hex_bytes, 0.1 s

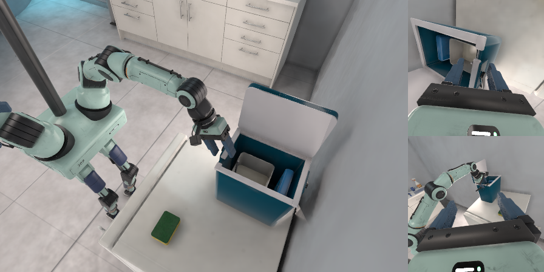R -456 431 354, 97 13 23, 22 6 -97, 94. L 78 633 426, 44 86 -24, -76 51 41, 54. Camera 877, 2 79 61, 100 -3 0

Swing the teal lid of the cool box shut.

8008008008008008000007D775C7178EF7E37F66BE
